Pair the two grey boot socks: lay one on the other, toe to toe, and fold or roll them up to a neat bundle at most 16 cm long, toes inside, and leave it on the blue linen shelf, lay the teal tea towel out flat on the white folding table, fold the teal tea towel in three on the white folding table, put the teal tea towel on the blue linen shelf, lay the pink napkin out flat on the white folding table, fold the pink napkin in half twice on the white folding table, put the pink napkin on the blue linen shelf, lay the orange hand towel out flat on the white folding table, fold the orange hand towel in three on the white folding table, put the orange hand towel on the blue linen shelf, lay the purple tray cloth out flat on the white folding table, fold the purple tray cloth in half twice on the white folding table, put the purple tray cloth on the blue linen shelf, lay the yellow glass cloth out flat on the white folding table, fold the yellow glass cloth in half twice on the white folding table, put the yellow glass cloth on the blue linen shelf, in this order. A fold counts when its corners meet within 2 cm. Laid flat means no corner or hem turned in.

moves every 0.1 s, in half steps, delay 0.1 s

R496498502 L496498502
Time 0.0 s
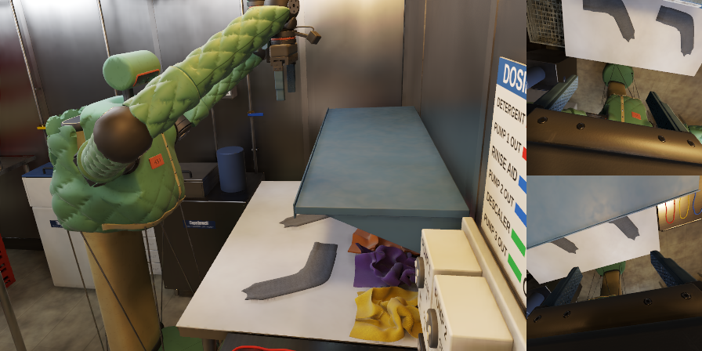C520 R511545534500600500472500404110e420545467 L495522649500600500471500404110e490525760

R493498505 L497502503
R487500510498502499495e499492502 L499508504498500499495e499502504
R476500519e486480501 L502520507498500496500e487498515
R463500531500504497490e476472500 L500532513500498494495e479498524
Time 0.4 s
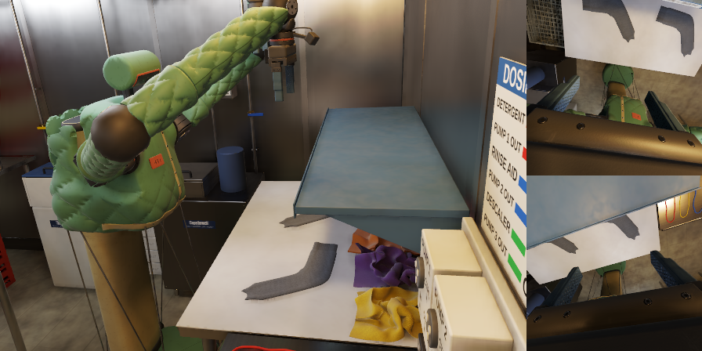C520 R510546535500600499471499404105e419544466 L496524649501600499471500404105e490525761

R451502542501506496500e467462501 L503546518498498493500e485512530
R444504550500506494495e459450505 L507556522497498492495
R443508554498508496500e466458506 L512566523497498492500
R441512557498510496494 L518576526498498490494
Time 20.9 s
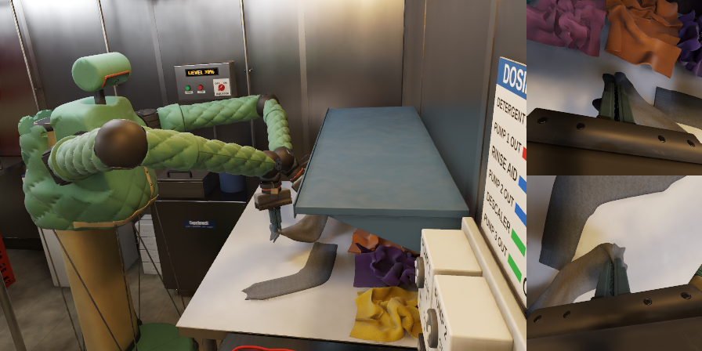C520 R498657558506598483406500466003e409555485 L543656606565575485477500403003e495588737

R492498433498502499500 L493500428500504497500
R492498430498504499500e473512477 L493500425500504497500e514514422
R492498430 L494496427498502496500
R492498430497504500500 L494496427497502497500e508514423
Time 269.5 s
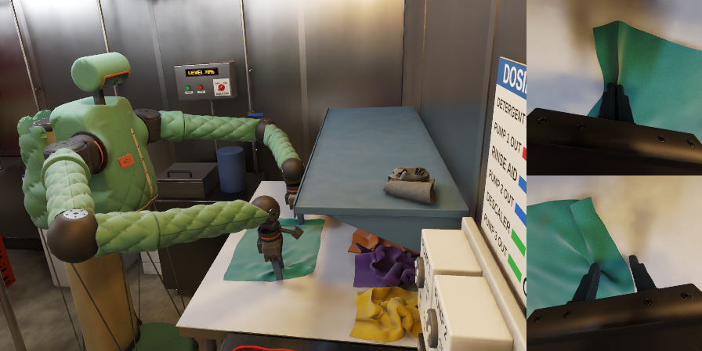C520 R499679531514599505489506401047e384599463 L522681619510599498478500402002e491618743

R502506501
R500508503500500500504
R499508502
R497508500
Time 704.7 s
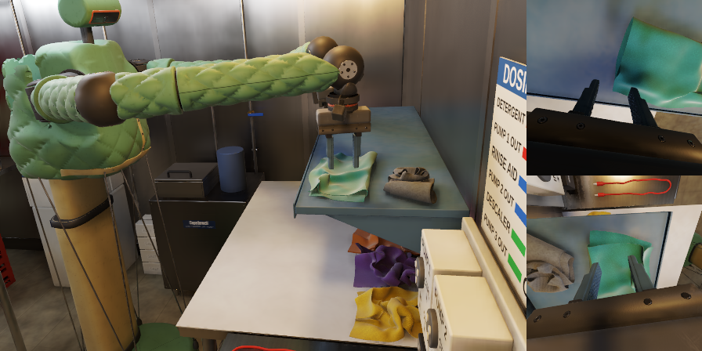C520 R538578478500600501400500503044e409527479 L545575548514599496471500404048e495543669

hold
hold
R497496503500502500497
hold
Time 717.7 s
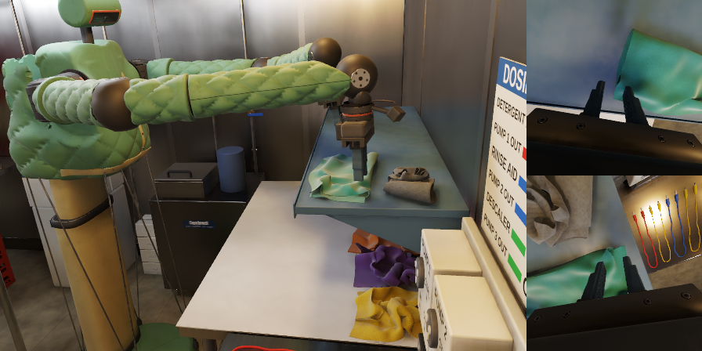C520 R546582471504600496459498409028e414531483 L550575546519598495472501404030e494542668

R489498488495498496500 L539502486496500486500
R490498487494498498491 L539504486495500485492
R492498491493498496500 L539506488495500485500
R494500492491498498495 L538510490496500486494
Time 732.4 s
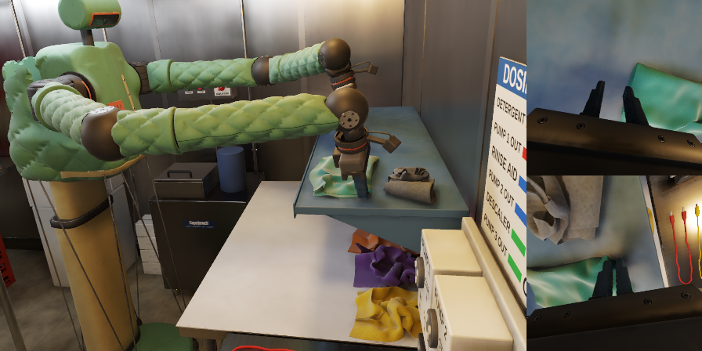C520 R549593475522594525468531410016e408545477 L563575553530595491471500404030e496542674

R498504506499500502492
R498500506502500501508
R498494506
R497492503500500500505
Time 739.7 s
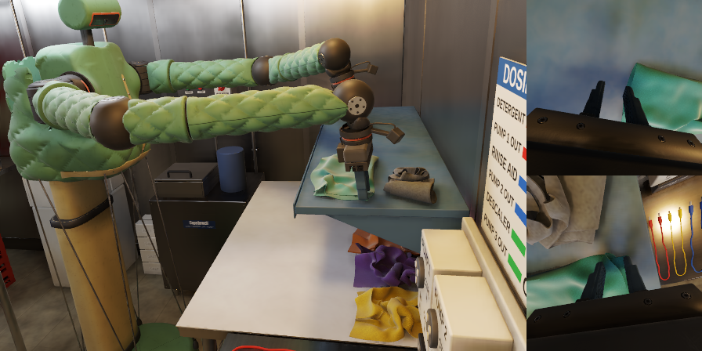C520 R549594475513599505468509406030e413541481 L563575553530595491471500404030e496542674

R499504504
hold
R497504503
hold
hold
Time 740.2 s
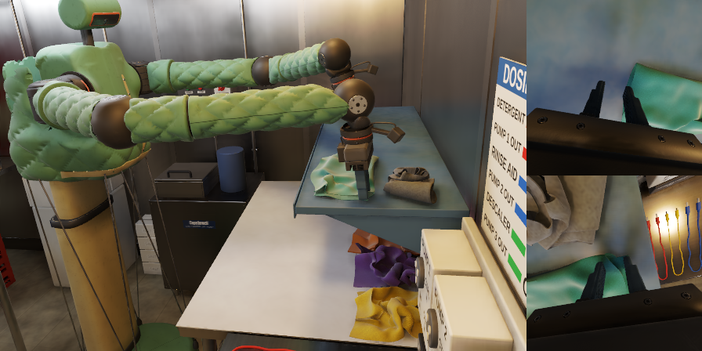C520 R549594475512599503467507406030e413540481 L563575553530595491471500404030e496542674

R497506503497500500500
R497506503496502502500
R497504503496502502500
hold
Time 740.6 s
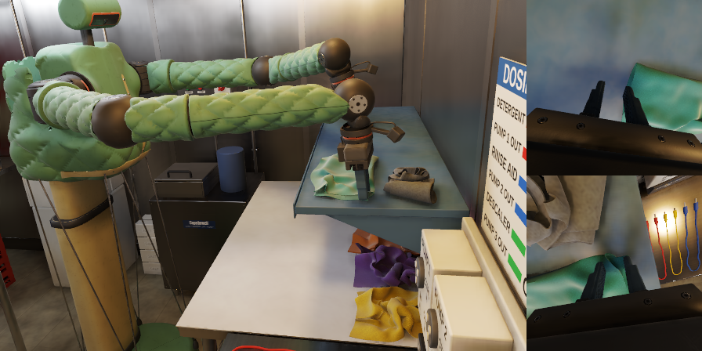C520 R549594475511599501467505406030e414540481 L563575553530595491471500404030e496542674

hold
R497506503
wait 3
R499506504500500500494
R499506507
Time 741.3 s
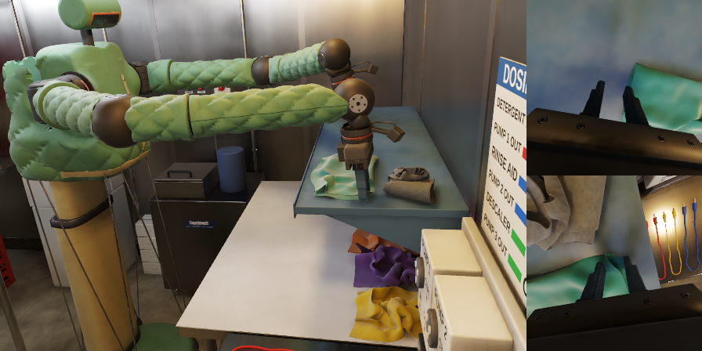C520 R549594475511599501467504406030e414540482 L563575553530595491471500404030e496542674

R499504507501500498497
R498504509
R498504509501500498495
R499504510
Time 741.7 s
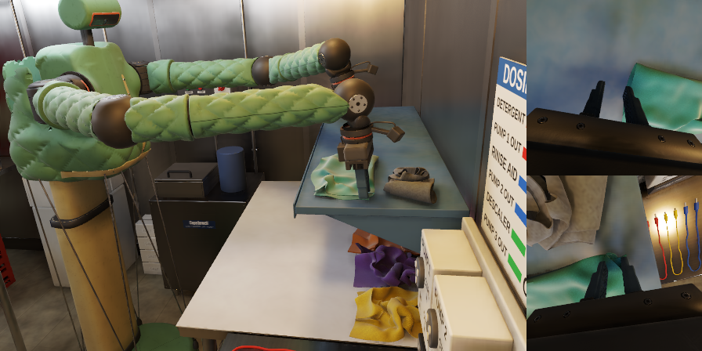C520 R549594475512599502467505406023e414540481 L563575553530595491471500404030e496542674

R501504508503500500495
R499504510503498500500
R499504510503498500496
R499504510504500498500
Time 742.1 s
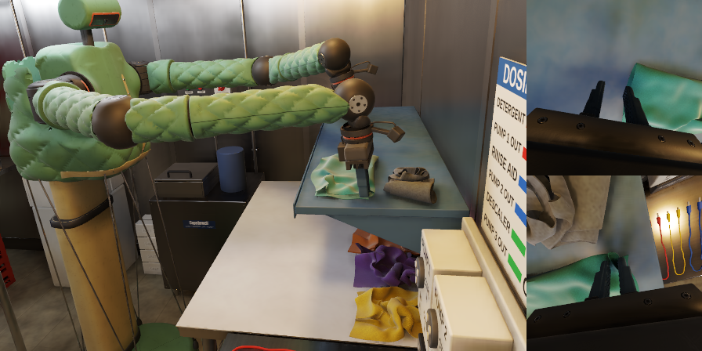C520 R550594476512599503467507406014e414540482 L563575553530595491471500404030e496542674

R501504508504500498497
R499504507
R498504509501500498497
R499504510
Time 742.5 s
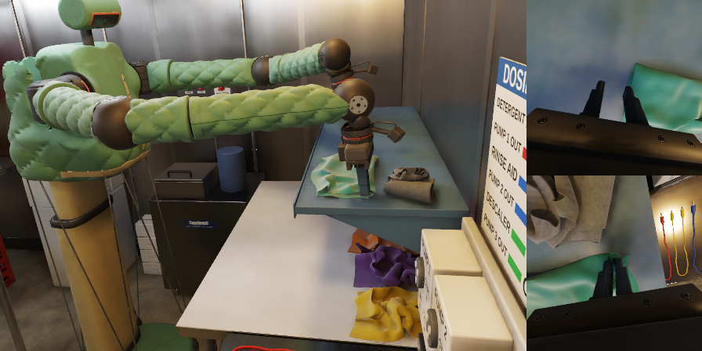C520 R550594477513599505468509406006e414541482 L563575553530595491471500404030e496542674

hold
hold
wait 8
R496498505500500500505
R496500505
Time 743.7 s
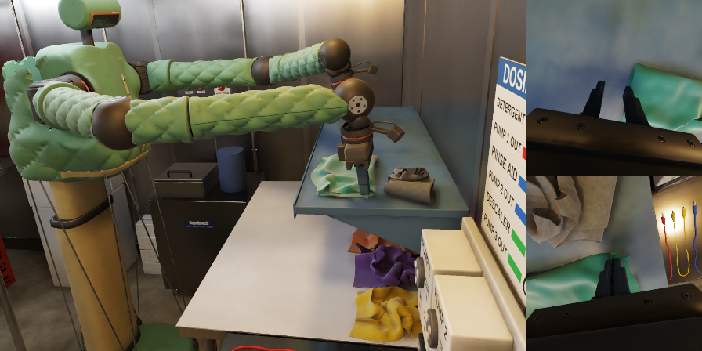C520 R550594478513599506468510406002e414541481 L563575553530595491471500404030e496542674

R497502503500500500508
R499498504
R499496504500500500504
R499492504
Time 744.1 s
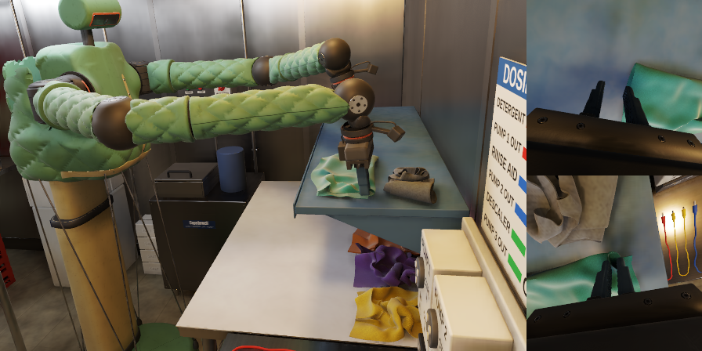C520 R550594478513599506468510406014e414541481 L563575553530595491471500404030e496542674

R497488503500500500504
R497482503
R496480505500500500504
R495478506497502500500
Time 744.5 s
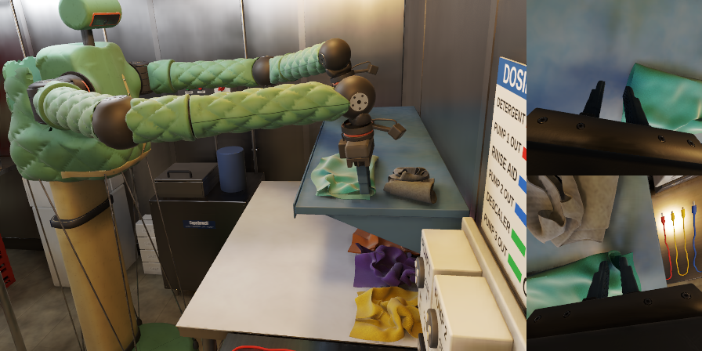C520 R550592477513599506468510406022e414540481 L563575553530595491471500404030e496542674

R496480505497502500504
R496480505496500502500
R499482504495500503504
R499480504493500502500
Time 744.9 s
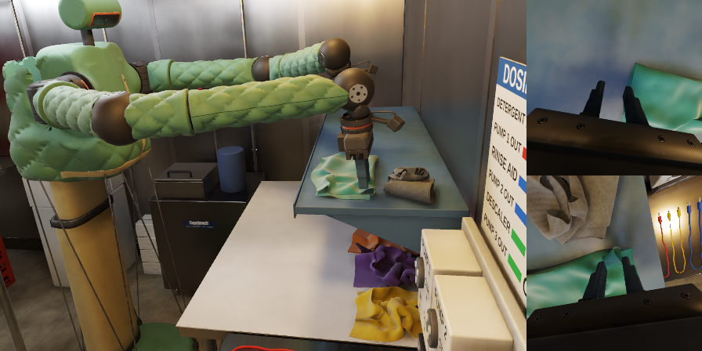C520 R550588478512599504467507406030e414538482 L563575553530595491471500404030e496542675

R495476506496502502507
R486470507497502503500
R478468507498504506508
R468468507498506509500
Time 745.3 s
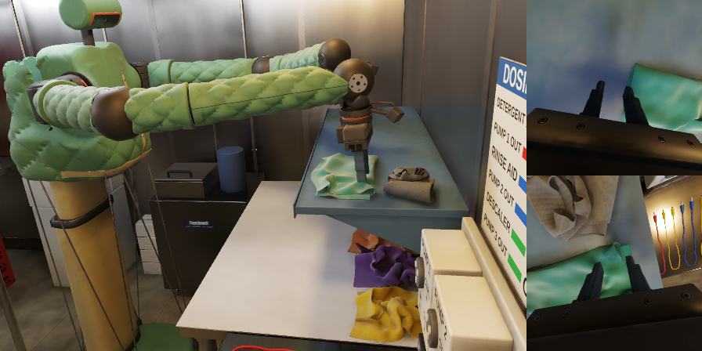C520 R549584478510600500466504406045e414535482 L563575553530595491471500404030e496542674

R465468507499508510507
R465468510501508511500
R468474510501508511503
R474482509501506508500
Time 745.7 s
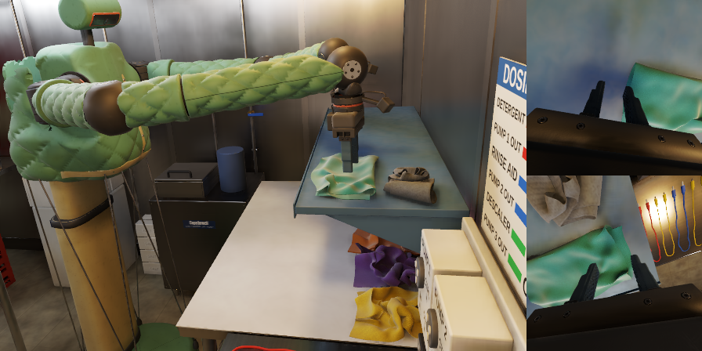C520 R542578479503600500460501408055e411532480 L563575553530595491471500404030e496542675

R482488509
hold
R496494505
hold
hold
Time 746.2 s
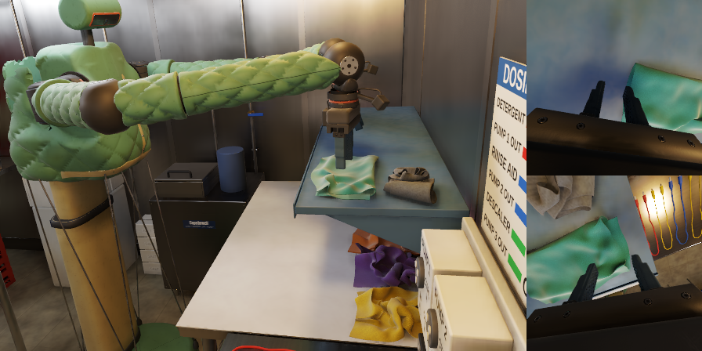C520 R539576480500600500459500409055e410531479 L563575553530595491471500404030e496542674

hold
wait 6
R494494513498500499503 L494496513
R489494525498500499495 L489494525500500500503
R481492544497500495500 L483492541
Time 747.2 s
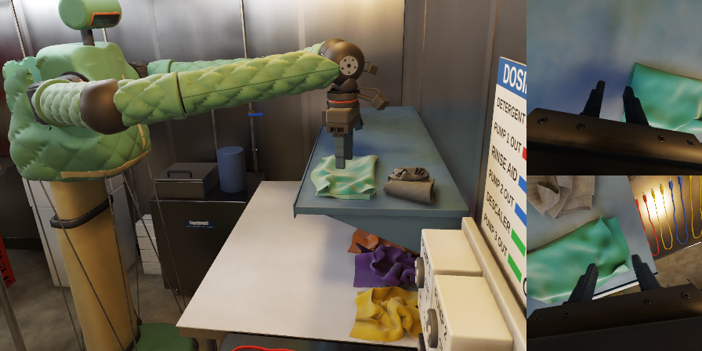C520 R539576481500600500459500409055e409531479 L563575553530595491471500404030e496542675

R475490560497498492491 L477492554498500499496
R470486572495496490500 L473492572500500497500
R470484582496496489494 L468490581500502497491e507512566
R468488593496496489500e497502497 L466488589498500499500
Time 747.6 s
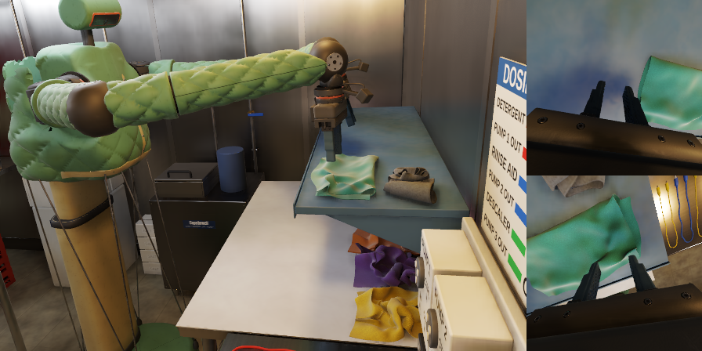C520 R534575492505600497460499408046e404531475 L559574564532594491471500404026e498544689

R468492599495496488495 L465486594498500499500
R470490600495496488500 L465486594500500497500
R470494600496496489496 L466496592500500497496
R471492596496496489500 L471496586498500499500
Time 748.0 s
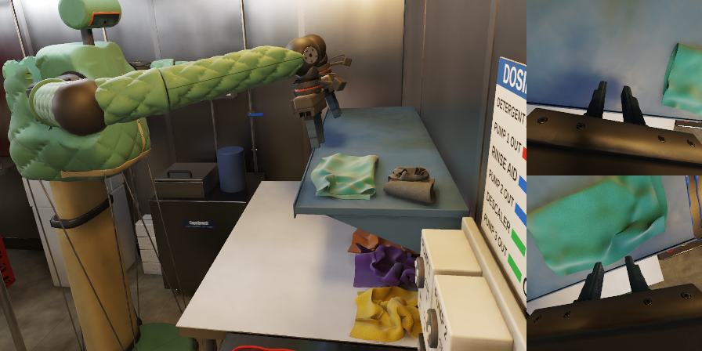C520 R527573512515599493462499407035e399530472 L551571583534593490471500404024e499544710

R472494594496496489496 L475498584498500499500
R477498586498498490500 L476500577
R480502585499498492496 L476502574500500497496e489508559
R483506591498496493500 L479506574
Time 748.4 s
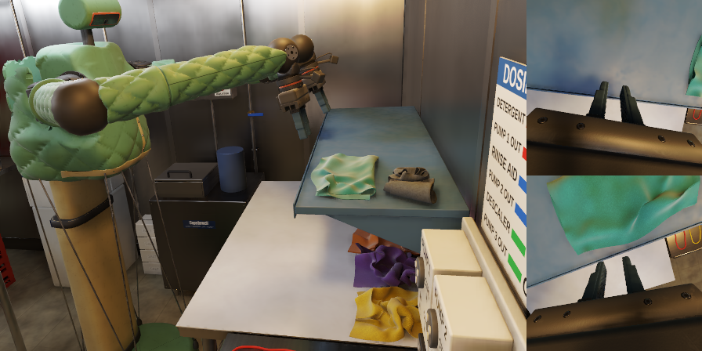C520 R522572531523597491464499407027e399530472 L546571601536593489471500404020e497547728

R487508599497496492496 L481508578500500497497
R489512606497496492500e548502533 L478514584500498497500
R489514606497496492496 L476514587500498497497e476514574
R490516604498496490500 L476516590
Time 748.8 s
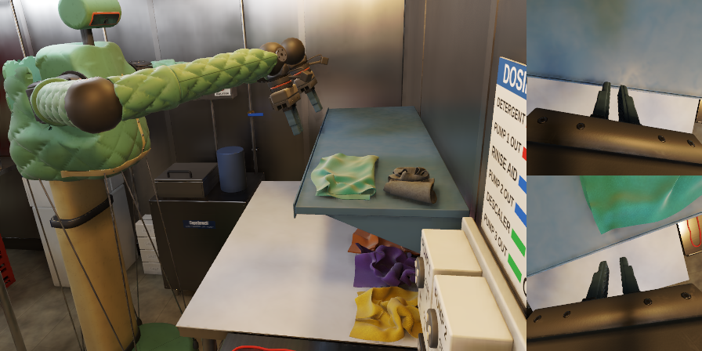C520 R519575552530595489467500406019e405529476 L542574617539591489471500404013e492549745

R491518606498496490496 L477518588498500499500
R489524606498496490500 L477528586498498496500
R487524607498496490500 L478530584498498496497
R488522603498496490500 L479528580500498497505e461514567
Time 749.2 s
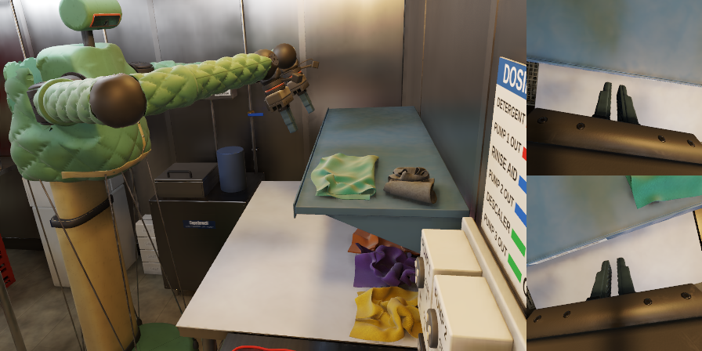C520 R517580575537592488470500405011e415530484 L537579637541590488472500404010e484552764

R491522597497496492496 L480524575500498497500
R490524589498496493500 L481524568
R490528583498496493495 L481526563500500497495
R493524573498498493500 L485520555
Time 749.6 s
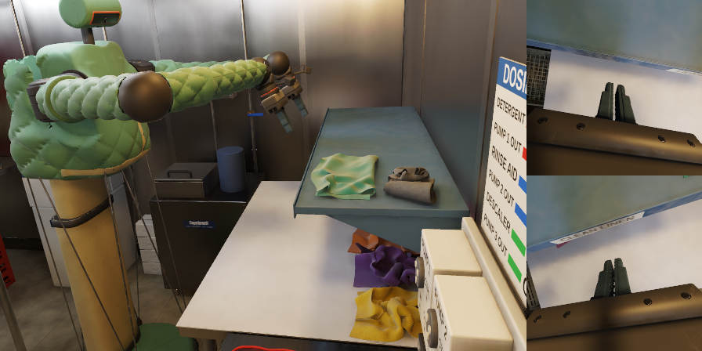C520 R515585596542590487472499404004e427531494 L533585654543589488473500404005e474554780

R494520563500498494500 L485518548500498497500
R493518552500498494500 L486516538
R495514543 L487510531
R495508530500498497500 L492504522
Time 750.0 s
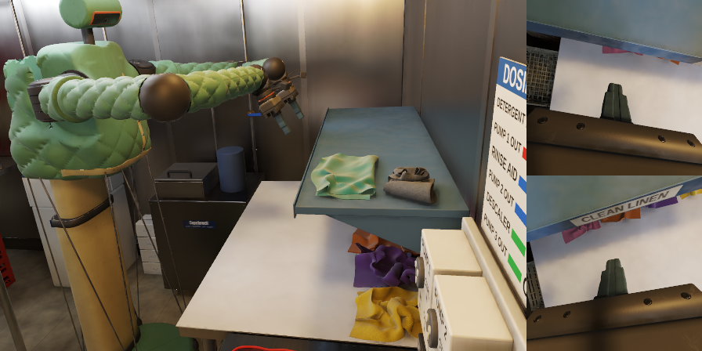C520 R515591611547587486474499404000e435534504 L531590665545588488474500403000e466555790

R497504519 L494502513
R496500507
hold
hold
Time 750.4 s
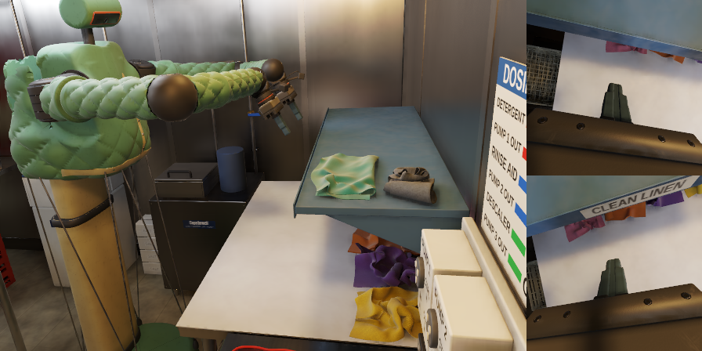C520 R515592616548587487474499403000e438535507 L530592668545588488474500403000e464555793

L496496499
hold
R495498496 L495496496
hold
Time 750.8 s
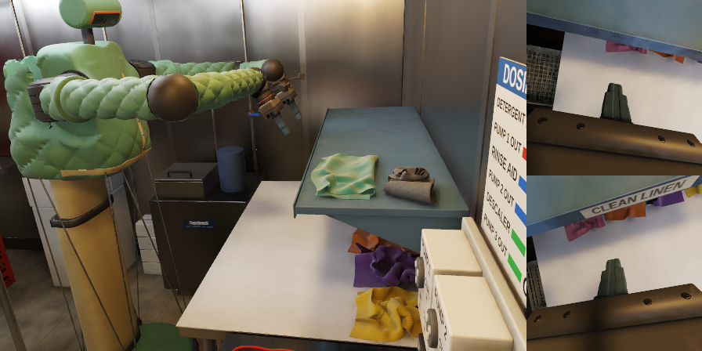C520 R515592616548587487475499403000e438535507 L530592668545588488474500403000e463555794

R495498496
hold
hold
hold
R497500497e503510505 L496500499e506500492
